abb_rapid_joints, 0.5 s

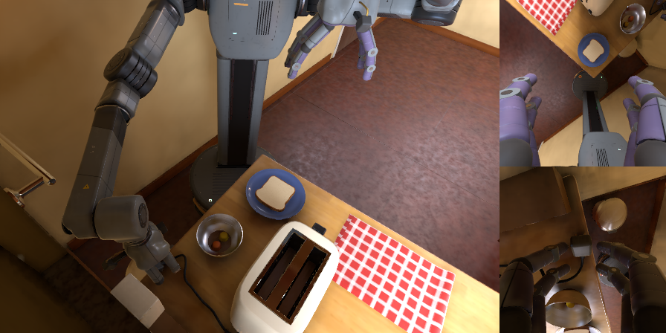R joints 70 23 -51 31 -121 91 -35, 798 -278 44, -5 8 -100, -80 -60 -1, 48, tips 22 -34 176, 22 33 176, -22 33 176, -22 -33 176. L joints 110 45 -77 93 -73 115 -36, 519 135 451, 0 0 -100, 0 -100 0, 151, tips 22 88 176, 22 -88 176, -22 -88 176, -22 88 176. Torso joints 729. Camera 1097 -121 820, -62 11 -78, 8 99 8
T_ROB_R: MoveAbsJ [69.6,23.4,-50.7,30.9,-121.0,91.3,-35.2], vmax, fine, tool0;
T_ROB_R: g_MoveTo 47.6;
T_ROB_R: Set_thumb [22.1,-33.6,175.8];
T_ROB_R: Set_index [22.1,33.2,176.0];
T_ROB_R: Set_middle [-22.1,33.2,176.0];
T_ROB_R: Set_ring [-22.1,-33.1,176.0];
T_ROB_L: MoveAbsJ [109.8,45.2,-77.3,93.2,-73.1,115.2,-36.4], vmax, fine, tool0;
T_ROB_L: g_MoveTo 151.3;
T_ROB_L: Set_thumb [22.1,87.6,175.9];
T_ROB_L: Set_index [22.1,-87.7,175.9];
T_ROB_L: Set_middle [-22.1,-87.7,175.9];
T_ROB_L: Set_ring [-22.1,87.7,175.8];
Set_torso [729.0];

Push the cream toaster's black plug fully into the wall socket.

T_ROB_R: MoveAbsJ [69.2,23.1,-50.8,30.4,-121.1,90.4,-35.4], vmax, fine, tool0;
T_ROB_R: g_MoveTo 47.7;
T_ROB_R: Set_thumb [22.1,-33.9,176.4];
T_ROB_R: Set_index [22.1,33.6,176.0];
T_ROB_R: Set_middle [-22.1,33.6,176.1];
T_ROB_R: Set_ring [-22.1,-33.4,176.1];
